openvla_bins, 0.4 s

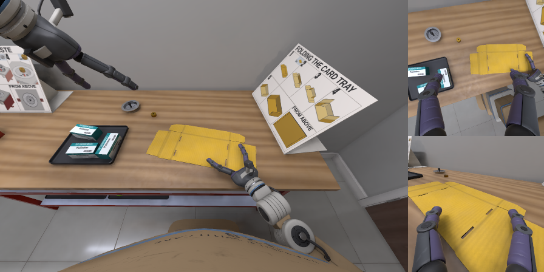R 89 69 559, -45 -56 70, 89 -36 28, 126, tips 0 -75 146, 0 73 148. L -243 -128 352, 22 26 94, 96 10 -25, 126, tips 0 75 146, 0 -74 147. Base. Head 0 52. Camera 509, 0 -62 -79

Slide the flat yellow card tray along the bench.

72 109 145 126 139 136 255 128 128 128 128 128 128 127 128 128 128 128 128 255 128 128 128 128 128 128 128 128 128 128 128
